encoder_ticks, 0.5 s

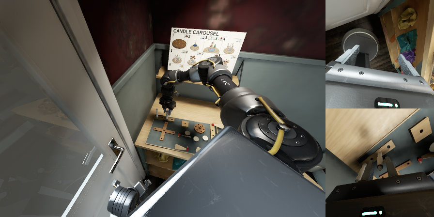R joints 82 45 -111 75 -63 1 17, 547 -432 97, -1 0 -100, -97 -24 1, 32. L joints -5 5 -55 122 0 -100 60, 253 -19 60, 13 -22 -97, 7 -97 23, 110. Torso joints 903. Base. Head -38 47. Camera 114 -50 749, 54 -42 -73, -62 -79 0
2980,2563,789,2900,1328,2064,2239,32,1992,2104,1423,3433,2045,910,2734,110,903,0,0,2048,1615,2578

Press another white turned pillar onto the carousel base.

2959,2555,788,2880,1347,2061,2230,32,1992,2104,1424,3433,2046,911,2733,110,903,0,0,2048,1615,2579
